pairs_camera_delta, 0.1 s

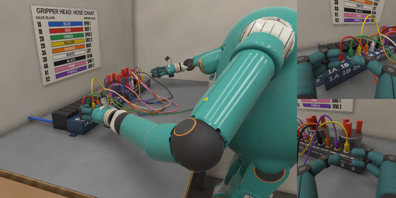R 16 -146 1385, -97 25 7, -3 -38 92, 19, tips 0 -19 129, 12 17 131, -12 17 130. L -211 31 847, -63 -18 76, 78 -18 60, 20, tips 0 19 129, 12 -18 131, -12 -18 131. Base. Camera 391, -1 -95 -32

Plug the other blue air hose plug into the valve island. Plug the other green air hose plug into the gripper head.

R: position x=+38 y=-5 z=-8 rotation rx=+0.0 ry=+4.5 rz=-14.8 grip=+1 thumb thumb_x=+0 thumb_y=+0 thumb_z=+0 index index_x=+0 index_y=+0 index_z=+0 middle middle_x=+0 middle_y=+0 middle_z=+0 | L: position x=+20 y=-8 z=-5 rotation rx=-3.4 ry=+11.1 rz=+1.6 grip=+1 thumb thumb_x=+0 thumb_y=+0 thumb_z=+0 index index_x=+0 index_y=+0 index_z=-1 middle middle_x=+0 middle_y=+0 middle_z=+0 | base forward=+0 left=+0 turn_left=+0.0
